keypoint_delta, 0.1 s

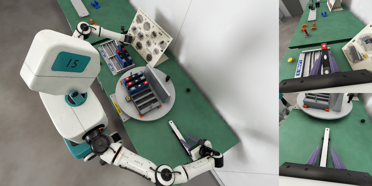R 369 1024 155, -28 82 50, 87 0 49, 44. L -124 1008 974, -35 71 61, 87 0 50, 27. Base. Camera 1096, 6 90 43, 100 -6 0

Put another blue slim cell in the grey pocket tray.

R500500500 L500487500477500487523500513 B500500500
